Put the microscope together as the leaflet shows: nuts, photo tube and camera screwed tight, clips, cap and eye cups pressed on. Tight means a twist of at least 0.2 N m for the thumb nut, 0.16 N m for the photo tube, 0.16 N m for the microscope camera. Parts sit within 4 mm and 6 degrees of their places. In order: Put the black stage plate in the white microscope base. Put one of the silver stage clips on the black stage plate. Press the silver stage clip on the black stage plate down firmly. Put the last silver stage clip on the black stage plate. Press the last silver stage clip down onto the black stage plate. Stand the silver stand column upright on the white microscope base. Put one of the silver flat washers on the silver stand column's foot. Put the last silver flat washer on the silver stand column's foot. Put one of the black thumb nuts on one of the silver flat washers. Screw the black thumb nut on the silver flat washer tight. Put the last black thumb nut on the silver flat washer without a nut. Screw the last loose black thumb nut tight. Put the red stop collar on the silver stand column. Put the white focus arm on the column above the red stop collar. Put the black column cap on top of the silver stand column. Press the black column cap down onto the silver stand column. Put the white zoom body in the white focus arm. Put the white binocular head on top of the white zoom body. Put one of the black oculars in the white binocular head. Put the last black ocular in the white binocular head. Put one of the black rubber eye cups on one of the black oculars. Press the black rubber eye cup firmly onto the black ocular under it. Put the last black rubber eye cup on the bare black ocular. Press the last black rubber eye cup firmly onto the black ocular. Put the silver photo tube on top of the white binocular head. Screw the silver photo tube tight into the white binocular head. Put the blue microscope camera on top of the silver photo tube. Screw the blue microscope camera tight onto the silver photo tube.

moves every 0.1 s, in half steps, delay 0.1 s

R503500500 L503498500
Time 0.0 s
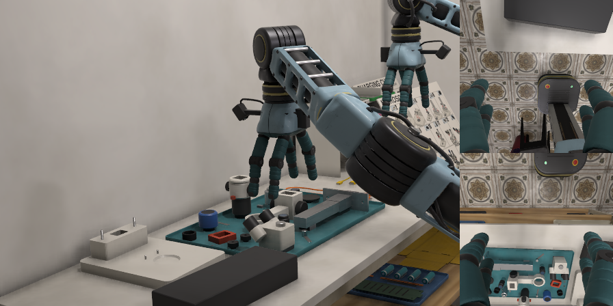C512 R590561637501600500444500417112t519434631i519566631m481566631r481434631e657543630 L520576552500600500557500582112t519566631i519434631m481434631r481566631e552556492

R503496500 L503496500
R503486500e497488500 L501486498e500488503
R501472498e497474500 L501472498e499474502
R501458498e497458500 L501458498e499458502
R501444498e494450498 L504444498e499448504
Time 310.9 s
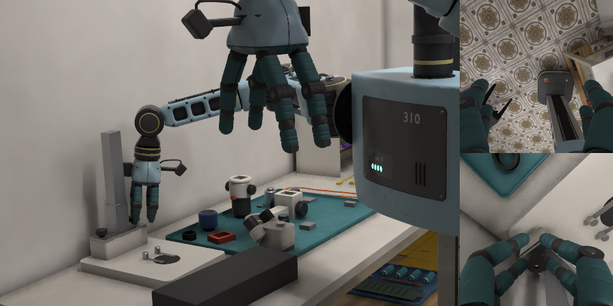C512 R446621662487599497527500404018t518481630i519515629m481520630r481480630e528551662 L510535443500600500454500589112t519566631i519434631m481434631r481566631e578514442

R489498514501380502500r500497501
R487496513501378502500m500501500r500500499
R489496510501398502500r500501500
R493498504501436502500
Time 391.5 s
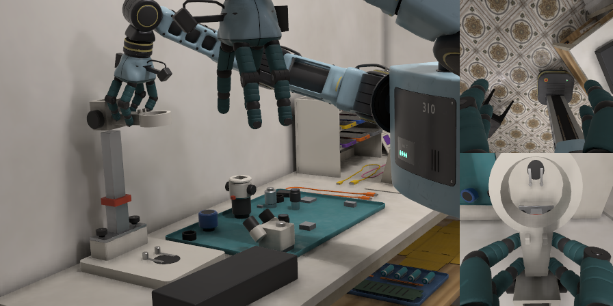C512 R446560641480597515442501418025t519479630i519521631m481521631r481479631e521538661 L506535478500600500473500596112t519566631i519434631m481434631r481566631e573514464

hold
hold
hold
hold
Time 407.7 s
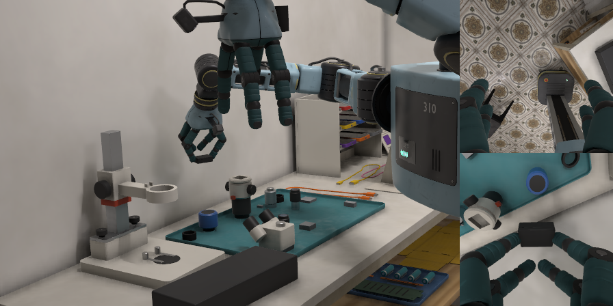C512 R476592699482592536412501453035t519475631i519526631m481509627r481491627e562553689 L506535478500600500473500596112t519566631i519434631m481434631r481566631e573514464

R413430403498458501500
R416420409498460501500
R415410414500462503500t500512497i500481494m500499499r500502499
R419400423501466502500i500480494m500497499r500503499e411468445
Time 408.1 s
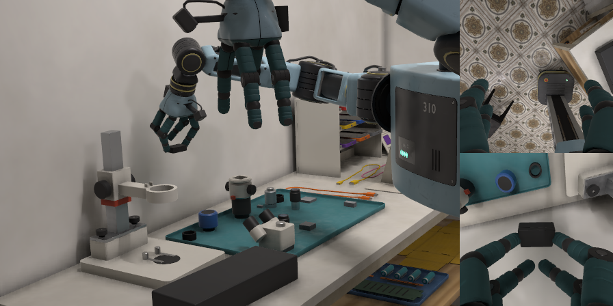C512 R461581682474592530426501433035t519475630i519526631m481510627r481490627e547551684 L506535478500600500473500596112t519566631i519434631m481434631r481566631e573514464

R424394430501470502500t500513497i500479493
R428388434501476502500
R431390432501482502500t500512497i500480494m500499500
R432406429t500511497i500481494m500501500r500499500
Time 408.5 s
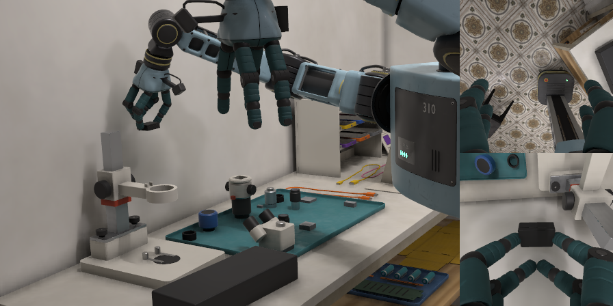C512 R447564670469592524440501420035t519475630i519526631m481508626r481493626e532545675 L506535478500600500473500596112t519566631i519434631m481434631r481566631e573514464

R432428426i500482495m500502501r500498501
R440468427t500510498m500503501
R450506433i500483495r500498501
R466530453
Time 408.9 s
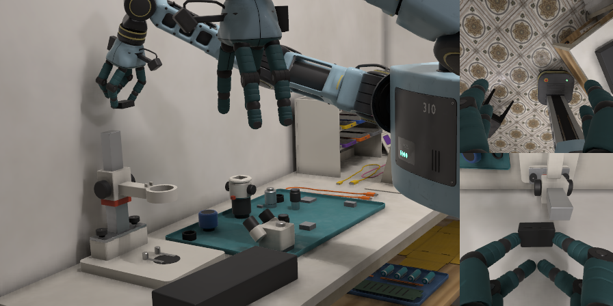C512 R436551658469592523444501417035t519475630i519526631m481509626r481491626e520537659 L506535478500600500473500596112t519566631i519434631m481434631r481566631e573514464

R482538474
R494528489
R500514497
hold
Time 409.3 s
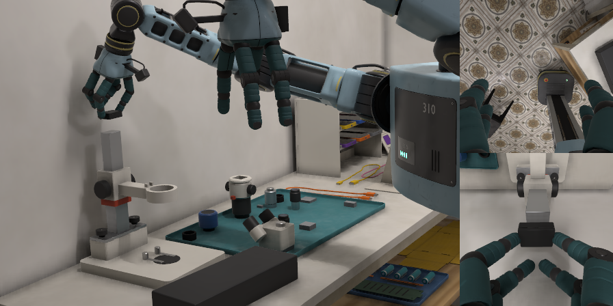C512 R431556652468592524443501418035t519475631i519526631m481511627r481490627e517538655 L506535478500600500473500596112t519566631i519434631m481434631r481566631e573514464

hold
hold
R500508500498498501500
R497518502
